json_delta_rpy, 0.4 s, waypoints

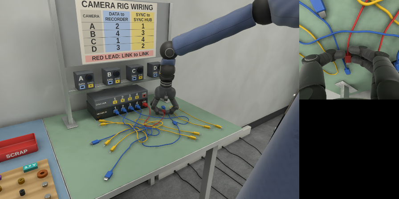R 861 -263 806, 14 -5 -99, 60 80 4, 11, tips 0 -21 158, 15 7 160, -15 17 160. Base. Camera 63 336 1296, 78 -50 -38, -53 -85 2

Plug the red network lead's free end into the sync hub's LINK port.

{"arm": {"position": {"x": 0.0, "y": -0.1, "z": 0.0}, "grip": 0.00, "thumb": {"thumb_x": 0.0, "thumb_y": 12.7, "thumb_z": -4.3}, "index": {"index_x": 0.0, "index_y": -8.2, "index_z": -4.3}, "middle": {"middle_x": 0.0, "middle_y": -8.1, "middle_z": -3.1}}}
